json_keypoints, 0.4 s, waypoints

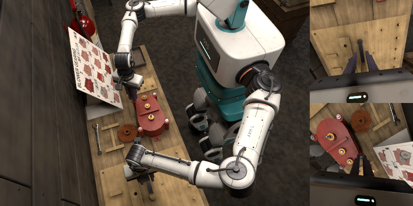R 463 -59 930, 0 0 -100, 78 -63 0, 12. L 498 324 882, 0 6 -100, -100 -2 0, 34. Base. Camera 459 559 1824, -8 -52 -85, -96 27 -7
{"right": {"points": [462.8, -59.6, 1050.3, 450.3, -49.1, 930.4, 475.2, -69.1, 930.3]}, "left": {"points": [498.3, 317.5, 1001.5, 471.3, 323.5, 881.7, 524.9, 324.7, 881.7]}, "base": [0.0, 0.0, 0.000]}

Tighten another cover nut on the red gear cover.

{"right": {"points": [461.8, -59.6, 1049.5, 453.9, -52.8, 929.5, 469.5, -65.4, 929.4]}, "left": {"points": [497.8, 316.7, 989.2, 471.2, 322.9, 869.3, 524.8, 323.9, 869.4]}}
